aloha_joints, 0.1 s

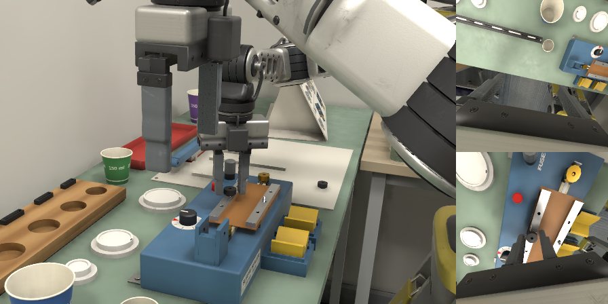R joints 75 9 -81 99 -104 99 148, 365 35 917, -1 0 -100, -87 -50 0, 29. L joints 158 86 -127 116 -71 115 -147, 302 394 1112, 0 0 -100, 0 -100 0, 110. Torso joints 406. Base. Camera 122 837 1261, 28 -90 -32, -95 -31 4
[2.750, 1.493, -2.210, 2.022, -1.246, 2.014, -2.566, 1.00, 1.304, 0.157, -1.407, 1.735, -1.808, 1.726, 2.587, 0.26, 0.406, 0.000, 0.000, 0.000]

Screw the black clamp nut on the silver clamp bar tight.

[2.750, 1.493, -2.210, 2.022, -1.246, 2.013, -2.566, 1.00, 1.325, 0.159, -1.427, 1.741, -1.798, 1.710, 2.327, 0.26, 0.406, 0.000, 0.000, 0.000]
